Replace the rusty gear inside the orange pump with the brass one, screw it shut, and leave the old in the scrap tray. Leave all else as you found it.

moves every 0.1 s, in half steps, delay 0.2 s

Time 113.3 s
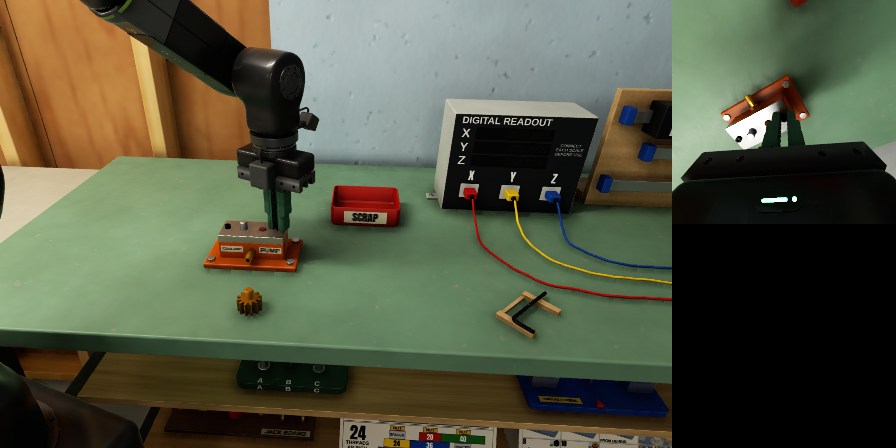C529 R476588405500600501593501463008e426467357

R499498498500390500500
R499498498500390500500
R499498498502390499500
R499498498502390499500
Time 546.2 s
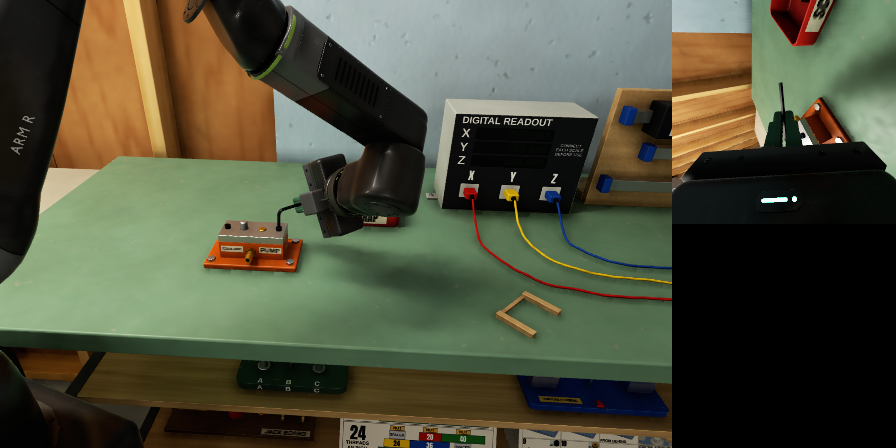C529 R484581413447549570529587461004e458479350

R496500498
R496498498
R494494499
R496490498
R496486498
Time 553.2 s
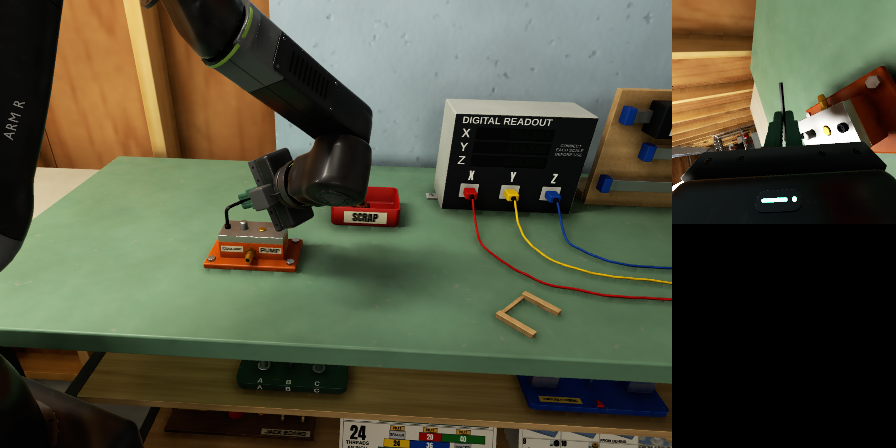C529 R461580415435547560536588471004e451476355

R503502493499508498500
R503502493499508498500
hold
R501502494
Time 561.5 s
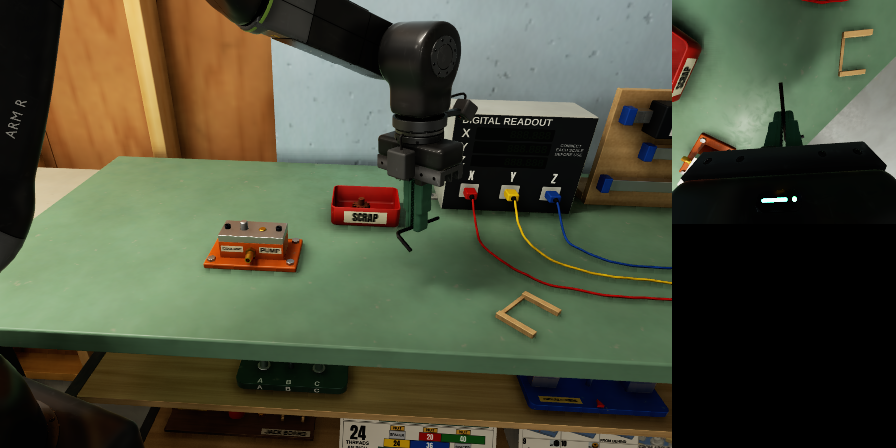C529 R530577387508599492563489423004e450476357

R567520469487498482500
R569524465489498481500
R571528466490498483500
R571530466490498483500
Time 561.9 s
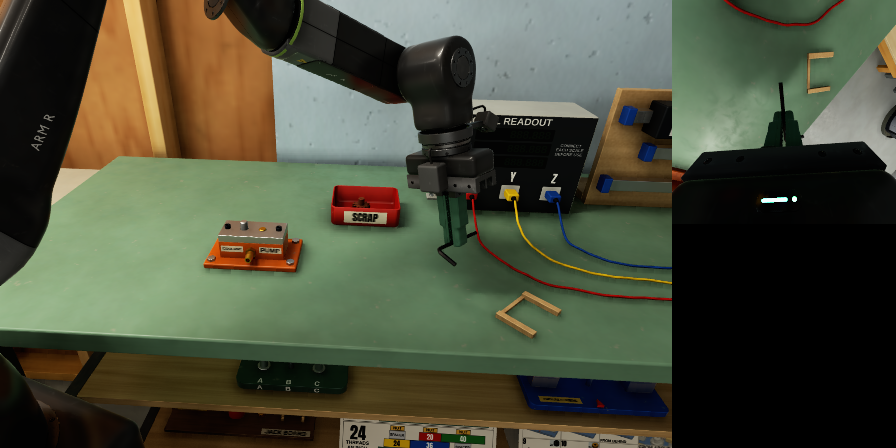C529 R544581382520596479563471428004e457482360

R571530468493498483500
R565532470493498483500
R556536475492498486500
R533536484496500491500
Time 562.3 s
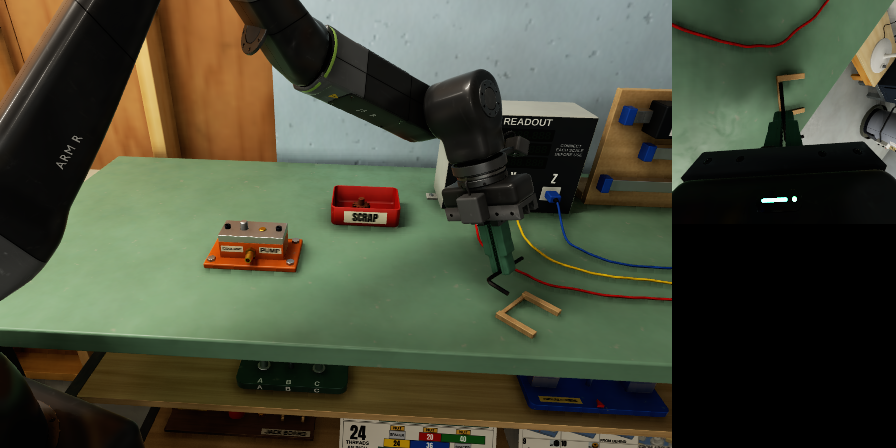C529 R560588374532591473559458431004e467489361

R510530493
R498516497
hold
hold
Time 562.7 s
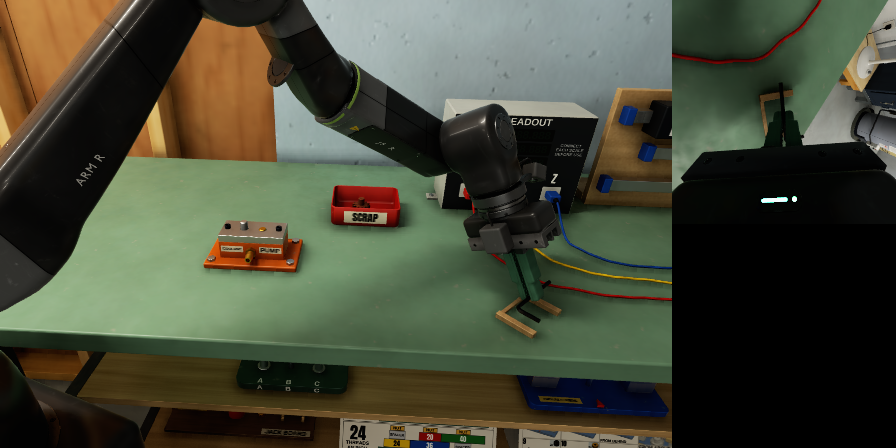C529 R568595371538587469556452433004e473495362

hold
hold
hold
R497496500
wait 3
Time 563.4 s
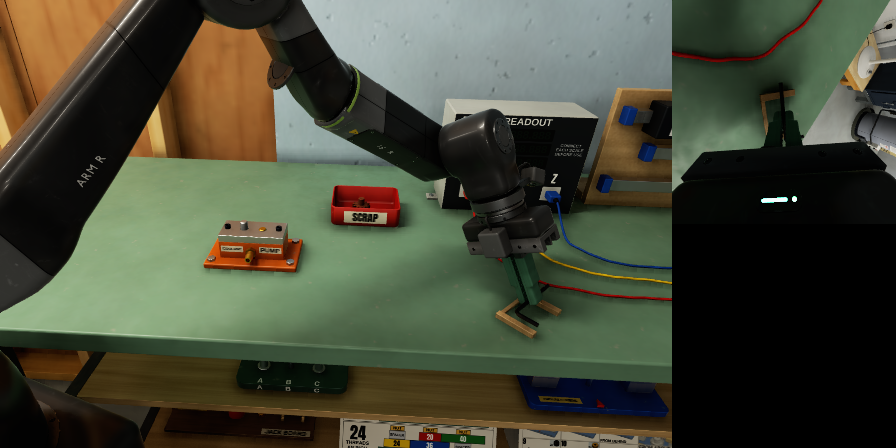C529 R568596371538587469556452433004e473495362

hold
R497500500
R497502500
R497504500
R497504500
R498504497
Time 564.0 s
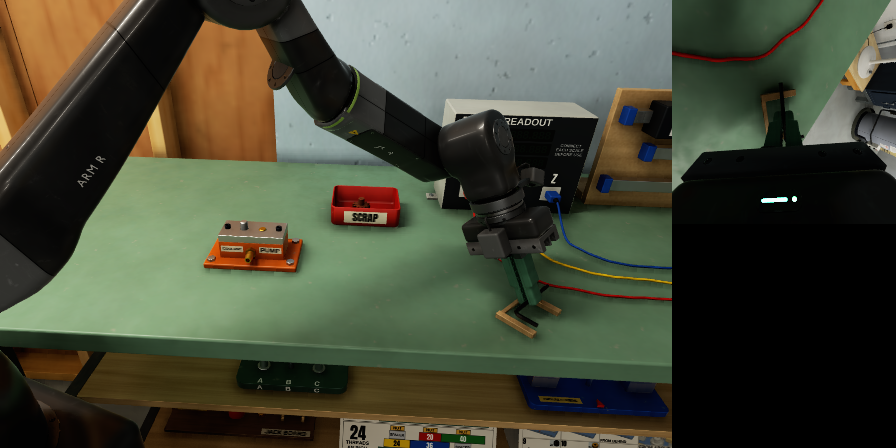C529 R568597371538587470556452433004e473496362

R498504497
R499504498
R497504500500498500500
R497502500
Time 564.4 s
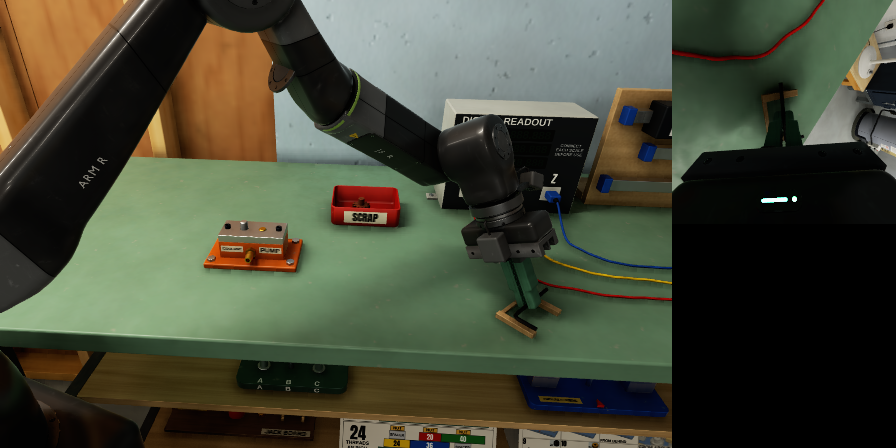C529 R568598371538587470556452433004e474496362

R499502498
hold
R497500500
hold
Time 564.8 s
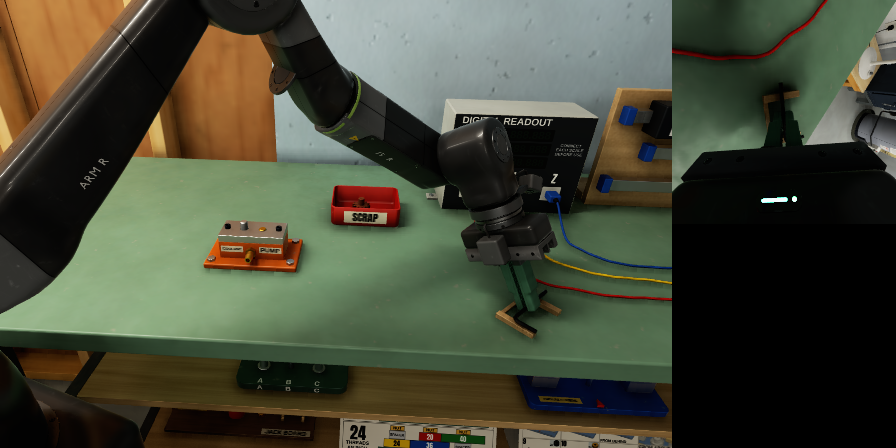C529 R568599371538587470557452433004e474497362

hold
hold
R499498498500500500514
R499498498500500500506
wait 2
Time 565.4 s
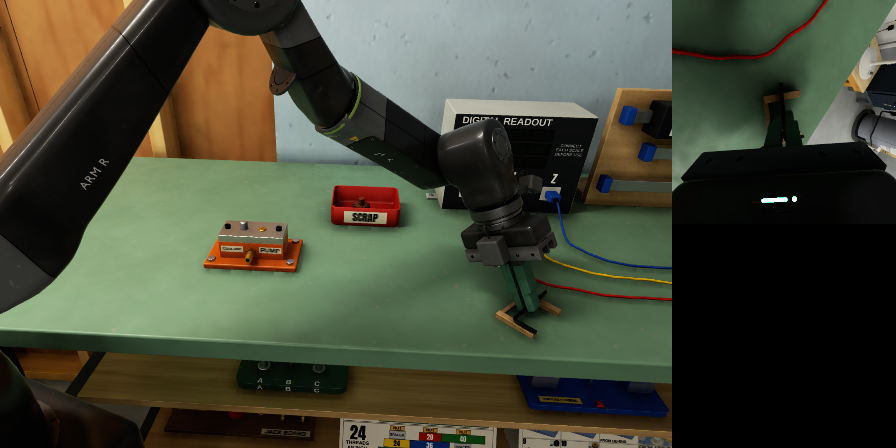C529 R568599371538587470557452433004e474497362

hold
hold
hold
hold
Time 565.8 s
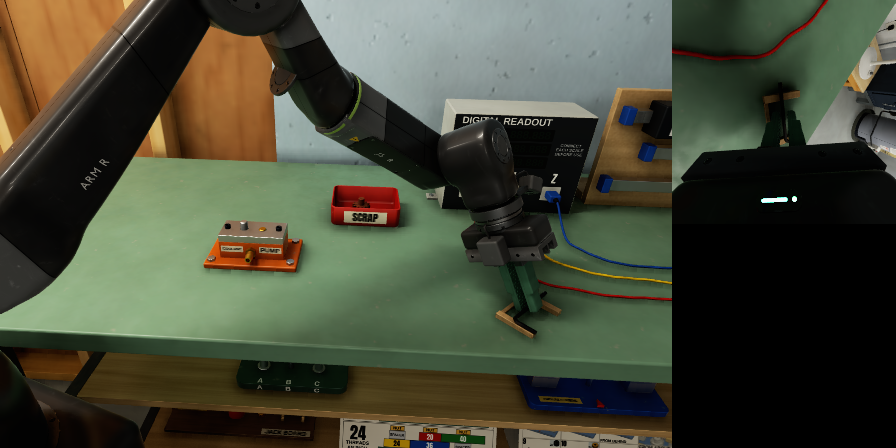C529 R568599371538587470557452433010e474497362

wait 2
R497496500
R496494501
R496492501
R494492499
R493490500
R494490502
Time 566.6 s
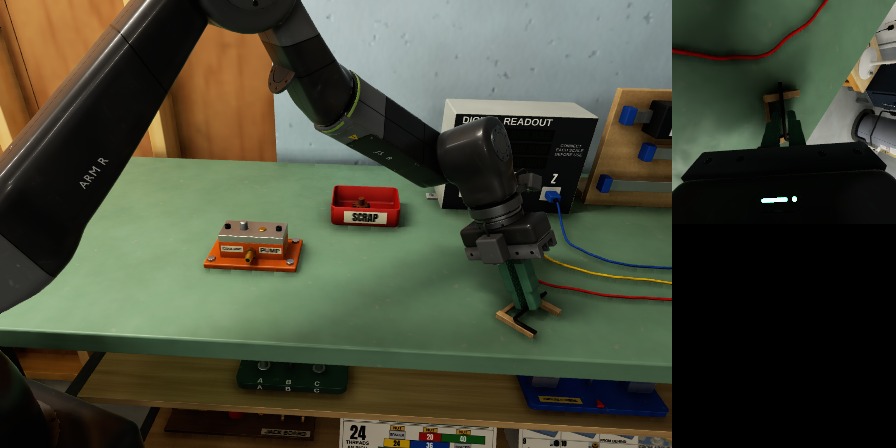C529 R568598371538587470557452433010e474496362

R494490502
R496490501
R496490501
hold
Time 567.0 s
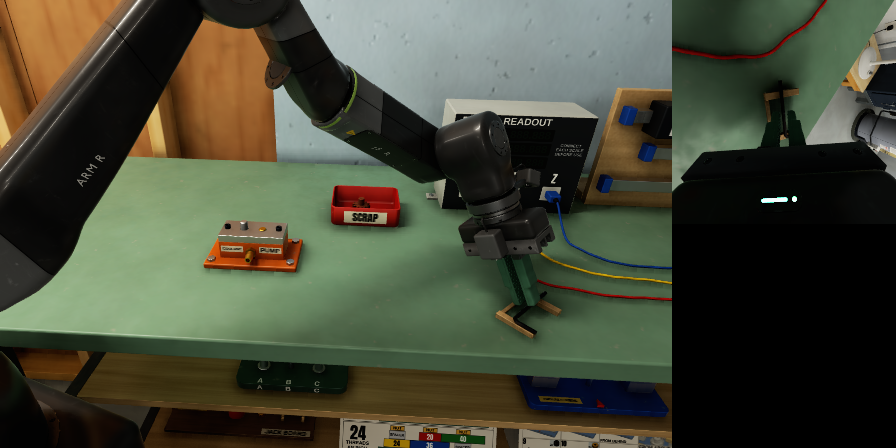C529 R567597371538587470557452433010e473495362

R496496501
hold
hold
hold
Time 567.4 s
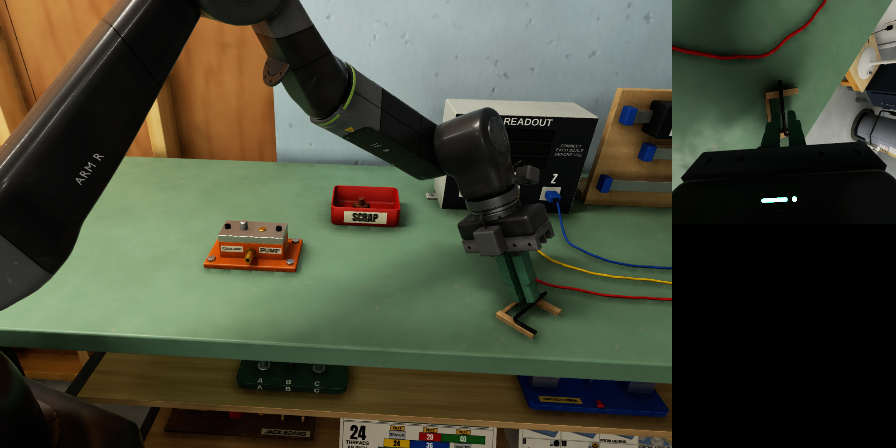C529 R567596372538587470557452433010e472495362

R496486498
R490470497
R486454498
R484444499500500500540
R483442497500500500540
